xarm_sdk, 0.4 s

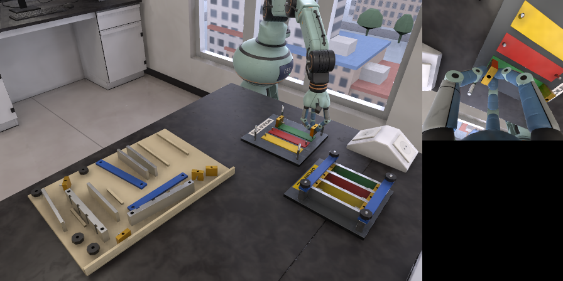R 494 -504 69, 9 -1 -100, -100 2 -9, 9, tips 0 -18 147, 8 6 145, -8 6 145. Base. Camera 871 -1532 733, -53 62 -58, 76 65 0
arm.set_servo_cartesian([494.4, -504.1, 68.5, -175.1, -0.5, -91.2])
arm.set_gripper_position(55)
arm.move_thumb(0.0, -18.3, 146.5)
arm.move_index(8.0, 5.8, 144.7)
arm.move_middle(-7.6, 6.0, 145.0)
base.move(0.0, 0.0, 0.0)

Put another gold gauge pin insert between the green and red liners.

arm.set_servo_cartesian([492.8, -504.3, 64.8, -175.1, -0.5, -90.6])
arm.set_gripper_position(0)
arm.move_thumb(0.0, -6.8, 141.2)
arm.move_index(6.1, -1.4, 142.3)
arm.move_middle(-5.1, -1.9, 142.0)
base.move(-0.1, 0.0, 0.0)
